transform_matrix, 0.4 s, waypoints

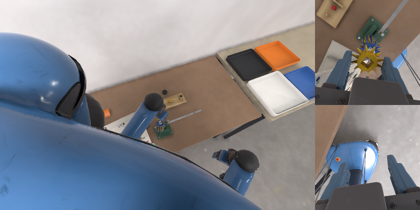R 314 -213 998, 13 1 -99, 5 -100 0, 70. L 333 170 1049, 17 -2 -99, -19 -98 -1, 56. Base. Camera 84 32 1747, 39 23 -89, 51 -86 0
right matrix: 0.990 0.052 0.129 0.314 0.051 -0.999 0.006 -0.213 0.130 0.001 -0.992 0.998; gripper: 0.070
left matrix: 0.968 -0.186 0.167 0.333 -0.185 -0.982 -0.022 0.170 0.168 -0.009 -0.986 1.049; gripper: 0.056
base: 0.000 0.000 0.000

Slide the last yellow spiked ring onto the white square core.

right matrix: 0.990 0.052 0.129 0.314 0.051 -0.999 0.006 -0.213 0.129 0.001 -0.992 0.998
left matrix: 0.969 -0.183 0.163 0.325 -0.181 -0.983 -0.028 0.161 0.165 -0.003 -0.986 1.041; gripper: 0.050
